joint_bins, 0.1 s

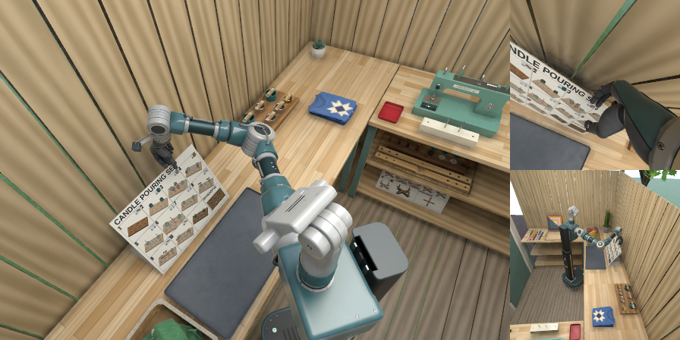R joints -44 81 68 90 73 -102 39, 356 -581 310, -24 29 -93, 58 -72 -38, 36, tips 15 21 124, 24 73 125, 6 73 125, -10 40 66, -22 39 60. Torso joints 696. Base. Camera 197 201 1187, -11 -60 -79, -96 27 -6

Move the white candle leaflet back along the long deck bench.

127 138 122 122 134 134 133 97 128 128 128 128 128 128 128 128 128 128 128 128 128 128 128 128 128 128 128
